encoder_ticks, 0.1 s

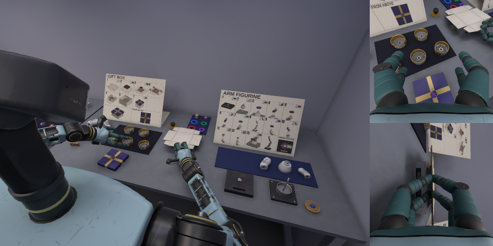R joints 25 19 -44 79 -10 -5 47, 641 -27 51, 84 53 -14, 17 -1 99, 0, tips 19 -4 129, 19 7 130, -19 7 130, -19 -5 129. L joints 49 76 -64 113 62 -28 109, 562 264 118, 71 -37 -60, -44 -90 4, 104, tips 19 60 131, 19 -60 131, -19 -60 131, -19 60 131. Torso joints 652. Base. Camera -64 -256 720, 79 22 -57, 27 -96 0
2335,2270,1544,2945,1936,1991,2578,0,19,-4,129,19,7,130,-19,7,130,-19,-5,129,2602,2917,1315,3333,2757,1732,3290,104,19,60,131,19,-60,131,-19,-60,131,-19,60,131,652,0,0,2048

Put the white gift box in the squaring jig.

2407,2310,1455,2937,2003,1933,2637,0,19,19,114,19,-29,101,-19,-29,101,-19,28,103,2594,2939,1337,3269,2727,1719,3365,103,19,60,131,19,-60,131,-19,-60,131,-19,60,131,653,0,0,2048
